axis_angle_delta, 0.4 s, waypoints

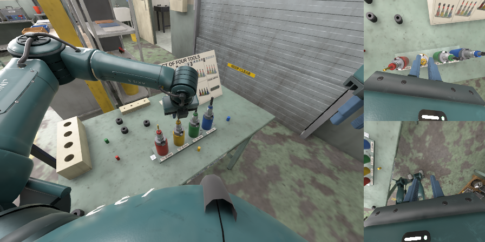R 394 -323 1104, 0 -1 -100, -12 -99 1, 31. L 468 109 972, 39 20 -90, 45 -90 0, 19. Base. Head 12 46. Camera 108 17 1319, 68 14 -72, 21 -98 0

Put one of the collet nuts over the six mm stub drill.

right position: 0.0 0.0 0.0
left position: -0.2 3.5 1.8; rotation: -0.08 0.08 0.99 28.6; gripper: 5.2
base: 0.0 0.0 0.0
head: -0.1 -0.1
